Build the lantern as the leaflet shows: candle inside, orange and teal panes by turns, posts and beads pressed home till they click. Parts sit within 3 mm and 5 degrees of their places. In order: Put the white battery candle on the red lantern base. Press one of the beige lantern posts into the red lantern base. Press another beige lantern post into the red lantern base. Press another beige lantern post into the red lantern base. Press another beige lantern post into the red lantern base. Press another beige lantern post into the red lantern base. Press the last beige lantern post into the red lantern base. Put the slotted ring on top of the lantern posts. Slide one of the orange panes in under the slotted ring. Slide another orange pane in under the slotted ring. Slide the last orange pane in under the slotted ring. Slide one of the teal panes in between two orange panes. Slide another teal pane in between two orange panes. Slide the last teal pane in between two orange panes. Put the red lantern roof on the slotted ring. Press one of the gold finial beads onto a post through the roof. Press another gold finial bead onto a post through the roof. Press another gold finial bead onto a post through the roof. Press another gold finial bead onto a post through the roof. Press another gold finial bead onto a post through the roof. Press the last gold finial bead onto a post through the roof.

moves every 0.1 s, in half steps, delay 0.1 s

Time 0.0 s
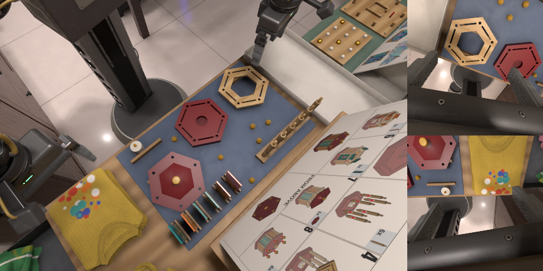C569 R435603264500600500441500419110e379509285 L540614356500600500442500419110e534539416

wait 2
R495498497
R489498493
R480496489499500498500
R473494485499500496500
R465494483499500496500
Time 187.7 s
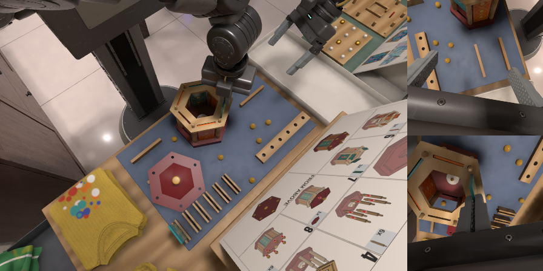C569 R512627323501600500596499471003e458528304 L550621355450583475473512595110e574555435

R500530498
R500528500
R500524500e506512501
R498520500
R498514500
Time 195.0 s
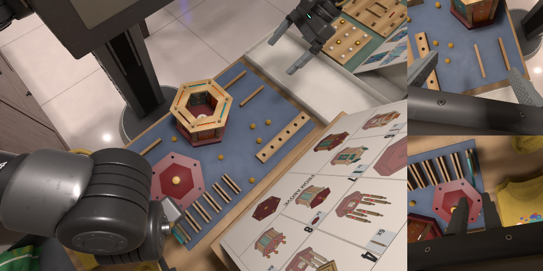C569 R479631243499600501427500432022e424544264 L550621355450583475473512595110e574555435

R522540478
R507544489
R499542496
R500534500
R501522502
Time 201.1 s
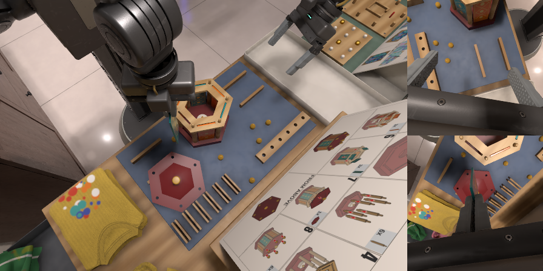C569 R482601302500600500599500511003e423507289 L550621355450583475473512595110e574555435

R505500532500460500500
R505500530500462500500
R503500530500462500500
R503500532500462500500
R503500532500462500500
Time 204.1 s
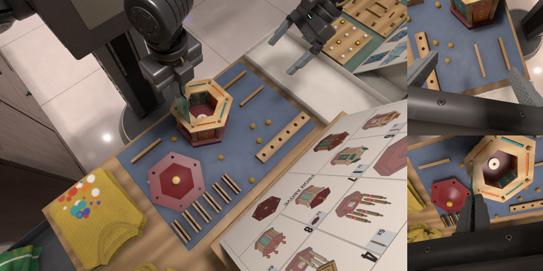C569 R484608317500600499574500567003e432509294 L550621355450583475473512595110e574555435

R500502500
R500504500
hold
R500504500
R500504500e503498503
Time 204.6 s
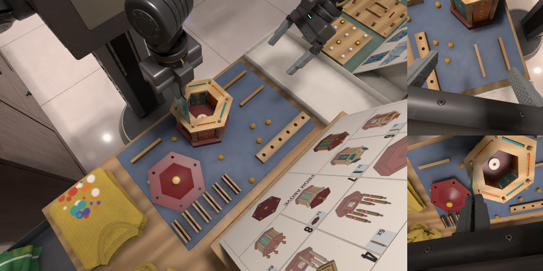C569 R484609317500600499574500567003e432509294 L550621355450583475473512595110e574555435

R500504500
hold
hold
hold
R498502501
R498506501
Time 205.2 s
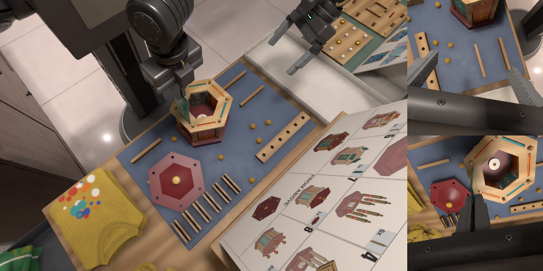C569 R484610317500600499574500567003e433509294 L550621355450583475473512595110e574555435

R500514500
R500522498
R500528498
R500534498
R500536500
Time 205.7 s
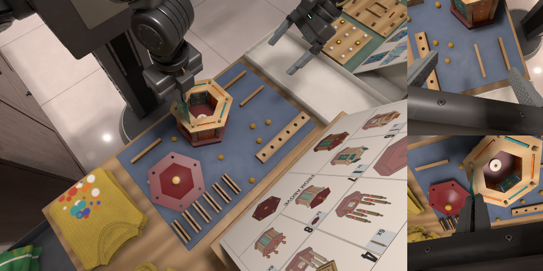C569 R484617317500600499574500567003e436513292 L550621355450583475473512595110e574555435

R498536500
R500536500
R500538500e515520496
R500538500
R500536500502500499500
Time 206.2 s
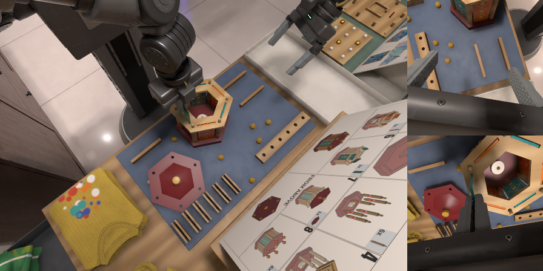C569 R484627317500600499574500567003e440519291 L550621355450583475473512595110e574555435

R500534500
R498532500
R498528500
R498524500
R500518500
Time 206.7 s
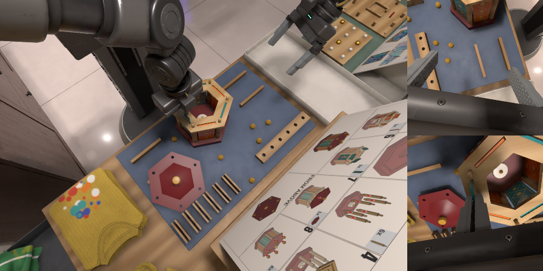C569 R484635317501600501574499567003e443525288 L550621355450583475473512595110e574555435

R500514502
R500510500
R500506500
R500502500
hold
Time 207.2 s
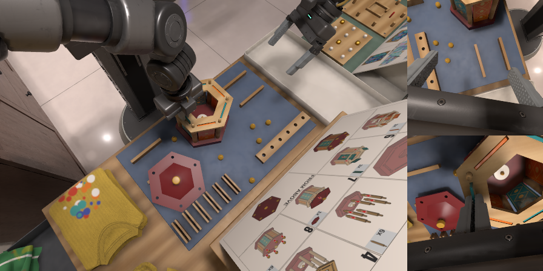C569 R484638317501600500574499567003e445527288 L550621355450583475473512595110e574555435

hold
R498500500
hold
R498500500
R498502500
R498504501
R500506502
R500506500
R500506500
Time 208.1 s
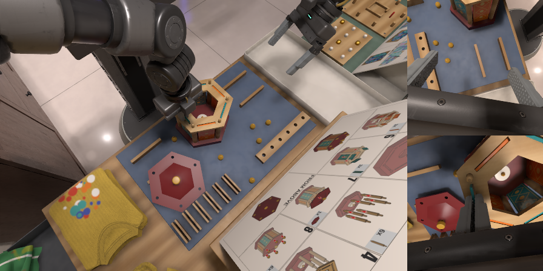C569 R484639317501600500574499567003e445528288 L550621355450583475473512595110e574555435

hold
hold
hold
R500500500500500500519
hold
hold
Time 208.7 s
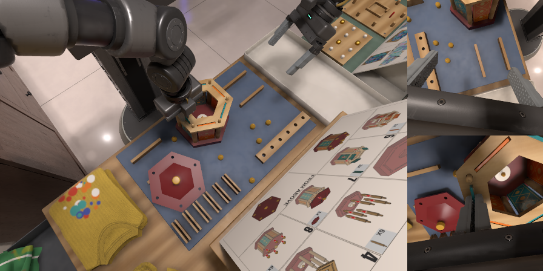C569 R484639317501600500574499567007e445529288 L550621355450583475473512595110e574555435

hold
hold
hold
R498494500
R498484500e494482507
R498468500
